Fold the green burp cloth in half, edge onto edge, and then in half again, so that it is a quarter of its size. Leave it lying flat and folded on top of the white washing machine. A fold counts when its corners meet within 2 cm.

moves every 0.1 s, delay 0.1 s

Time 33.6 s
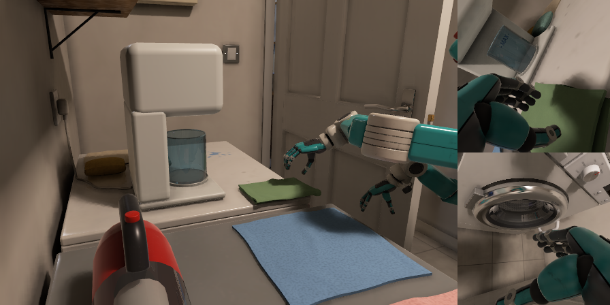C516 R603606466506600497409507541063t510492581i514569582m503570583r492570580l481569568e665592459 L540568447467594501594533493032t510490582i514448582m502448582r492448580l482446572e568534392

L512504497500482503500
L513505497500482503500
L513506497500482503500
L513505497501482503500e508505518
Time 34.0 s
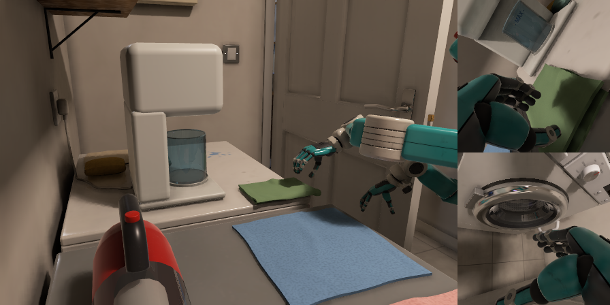C516 R603606466506600497409507541063t510492581i514569582m503570583r492570580l481569568e665592459 L545570446464593492591537518032t510490582i514448582m502448582r492448580l482446572e571537400

L510504497500486503500e507503514
Le504501508
hold
hold
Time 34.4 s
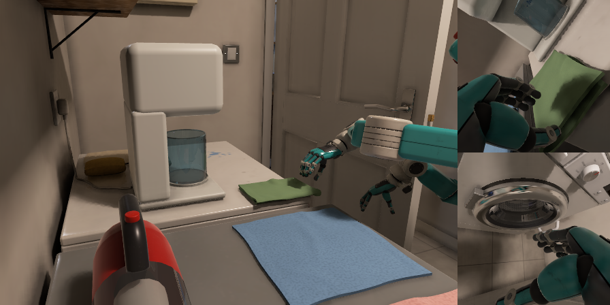C516 R603606466506600497409507541063t510492581i514569582m503570583r492570580l481569568e665593459 L547571446462592487587540529032t510490582i514448582m502448582r492448580l482446572e572537403

hold
L501500499
hold
L500500499
hold
L500500499
L501500499501500500500
hold
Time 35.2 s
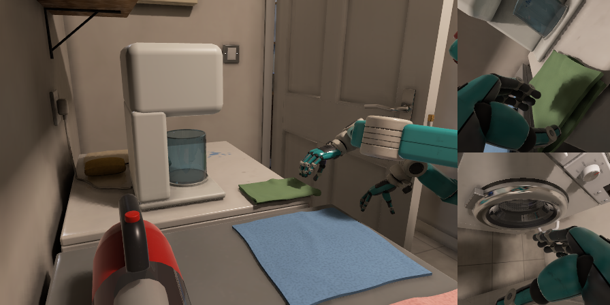C516 R603606466506600497409507541063t510492581i514569582m503570583r492570580l481569568e665593459 L547572446463592487587539529032t510490582i514448582m502448582r492448580l482446572e572537403

L500500498500500501500t500506499i500494500m500494500r500494500l500496500
L499506498498500506500l500495500
L498513498496500511500t500505500
L499515498497500511500
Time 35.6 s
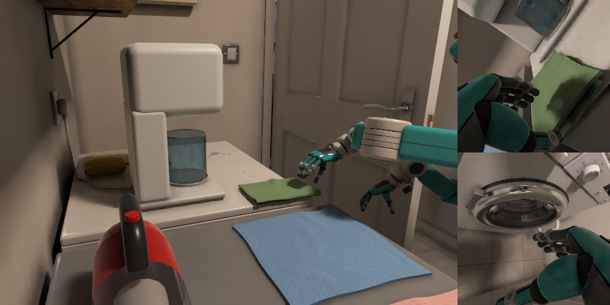C516 R603606466506600497409507541063t510492581i514569582m503570583r492570580l481569568e665593459 L547574446457589486585545528042t510494582i514443582m502443582r492443581l481442572e573538404

L499514497498500507500
L498511497
L497507497500500501500
L494503496
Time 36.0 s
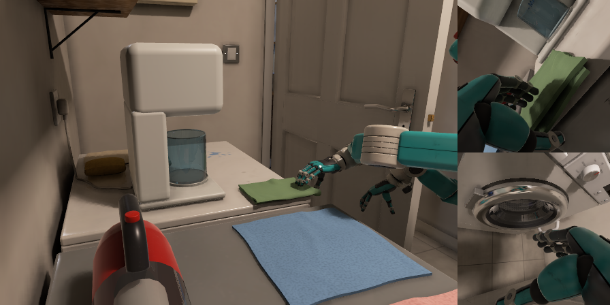C516 R603606466506600497409507541063t510492581i514569582m503570583r492570580l481569568e665593459 L545579445450585484581553526044t510496582i514442582m502442582r492442580l482441572e574543406

L492500495
L495497497
L500494498
L502495499
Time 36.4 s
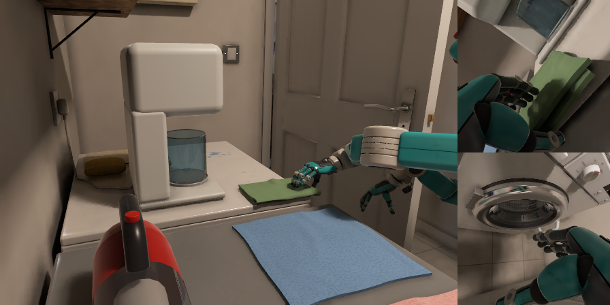C516 R603606466506600497409507541063t510492581i514569582m503570583r492570580l481569568e665593459 L543579444450585484581553526044t510496582i514442582m502442582r492442580l482441572e573543405

hold
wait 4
L501498498
hold
hold
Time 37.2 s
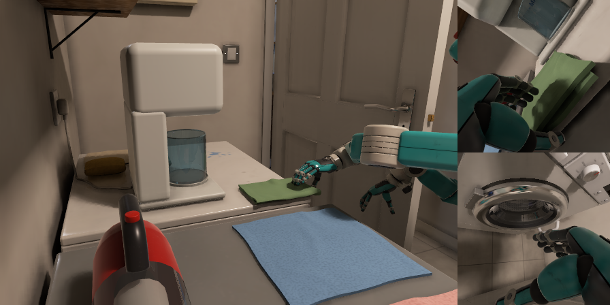C516 R603606466506600497409507541063t510492581i514569582m503570583r492570580l481569568e665593459 L543578444450585484581553526044t510496582i514442582m502442582r492442580l482441572e573542404

hold
Lt500496500i500506500m500505500r500505500l500506500
hold
Lt500496500i500506500m500505500r500505500l500506500
Lt500496500i500505500m500505500r500505500l500506500
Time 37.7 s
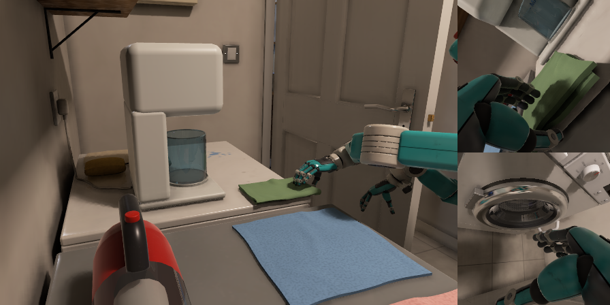C516 R603606466506600497409507541063t510492581i514569582m503570583r492570580l481569568e665593459 L543578444450585484581553526036t510493582i514447582m502446582r492446580l482447572e573542404

Lt500496500i500505500m500505500r500505500l500506500
Lt500496500i500504500m500505500r500505500l500506500
Lt500496500i500504500m500505500r500505500l500505500
Lt500495500i500504500m500504500r500505500l500505500
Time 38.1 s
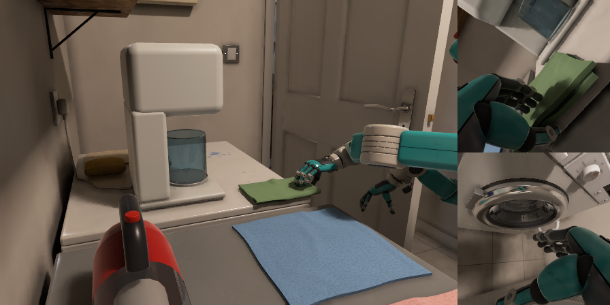C516 R603606466506600497409507541063t510492581i514569582m503570583r492570580l481569568e665593459 L543578444450585484581553526025t510488582i514453582m502453582r492453580l481454572e573542404

Lt500495500i500504500m500504500r500505500l500505500
Lt500495500i500504500m500505500r500506500l500505500
Lt500495500i500504500r500506500l500505500
Lt500495500i500504500m500505500r500506500l501505500
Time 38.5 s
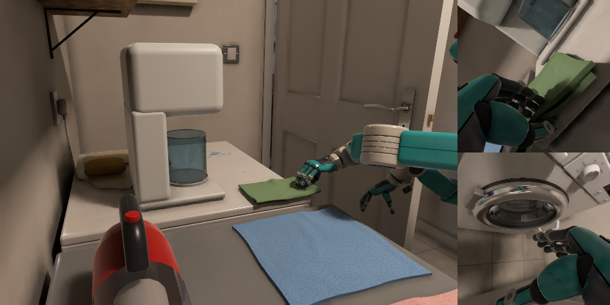C516 R603606466506600497409507541063t510492581i514569582m503570583r492570580l481569568e665593459 L543578444450585484581553526014t510482582i514458582m502458583r492459581l481460572e573542404

Lt500494500i500504500m500505500r500506500l501505500
Lt500494500i500504500m500505500r500506500l500505500
Lt500494500i500504500m500505500r500506500l500505500
Lt500493500i500505500m500505500r500506499l500505500
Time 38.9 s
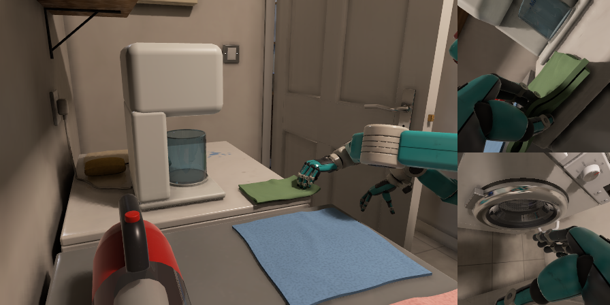C516 R603606466506600497409507541063t510492581i514569582m503570583r492570580l481569568e665593459 L543578444450585484581553526006t510478583i514462583m502462583r492465581l482466572e573542404

Lt500492500i500506500m500506500r500506499
Lt500491499i500507499m500507499l501502500
Lt500494499i500508498m501508499
Lt501491498i500506498m501505498
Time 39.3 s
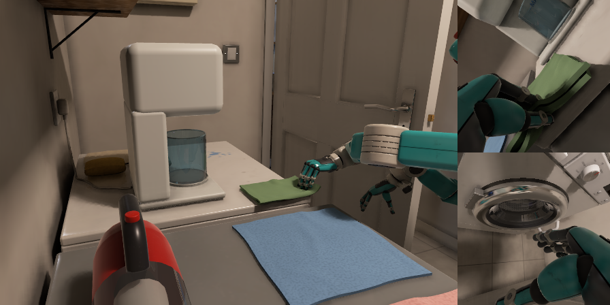C516 R603606466506600497409507541063t510492581i514569582m503570583r492570580l481569568e665593459 L543578444450585484581553526003t509477584i514464584m502465585r491471581l482470572e573542404

Lt501482495i499508497m501506496
Lt502476492i498510496m501507495
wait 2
Lt503477492
L500499498500499499500
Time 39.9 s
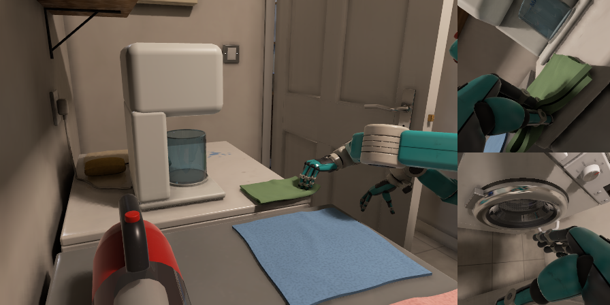C516 R603606466506600497409507541063t510492581i514569582m503570583r492570580l481569568e665593459 L543578444450585484581553526002t509476584i513465583m503465584r491471581l482470572e573542404

L501494499502499493500
L503489500505499487500
L503486500506499484500e497488494
L503485501507499483500
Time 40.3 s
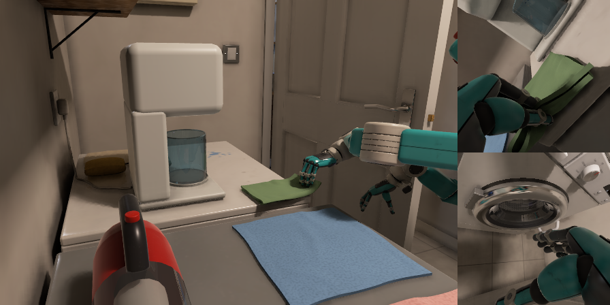C516 R603606466506600497409507541063t510492581i514569582m503570583r492570580l481569568e665593459 L544575445461591487586541530002t509477584i513465583m503465584r491471580l482470572e572540403

L504486500507499483500
L504487500507500483500
L503487500508500484500
L503488499508499484500
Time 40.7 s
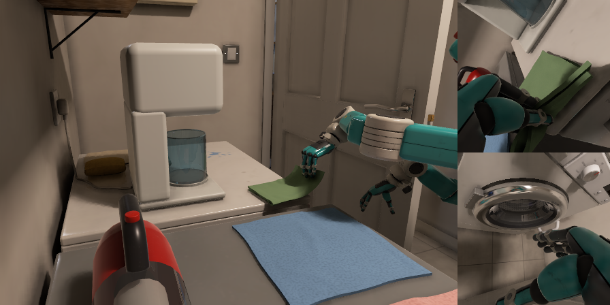C516 R603606466506600497409507541063t510492581i514569582m503570583r492570580l481569568e665592459 L546569446488599498594512533002t509477584i513465583m503466584r492472580l482470572e571536400

L502489498508499484500
L501490498508499484500
L500491498508499484500
L499491498508499484500
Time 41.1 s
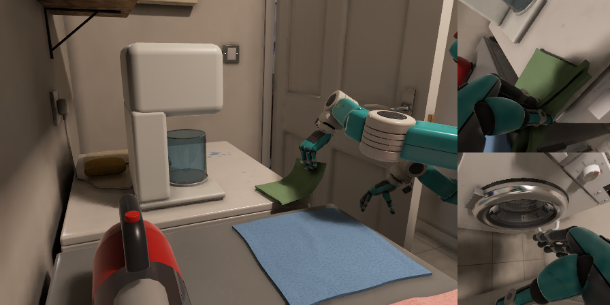C516 R603606466506600497409507541063t510492581i514569582m503570583r492570580l481569568e665592459 L547565446512599509593486535002t509477584i513465583m503466584r492472580l482470572e570535397

L499492498508499484500
L499494498508499484500
L497496496507498485500
L493498495506498487500
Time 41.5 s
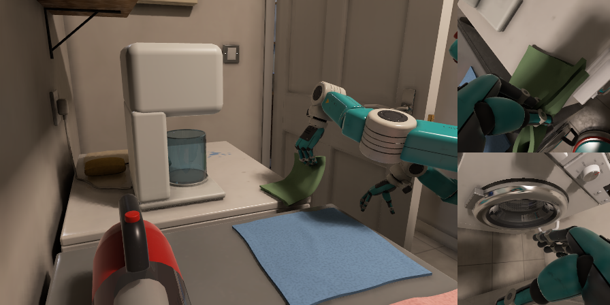C516 R603606466506600497409507541063t510492581i514569582m503570583r492570580l481569568e665592459 L546562446534592521586461534002t509477584i513465583m503466584r492472580l482470572e569535396

L485499492506498489500
L480499490506498490500
L486500492
L496500496501500498500
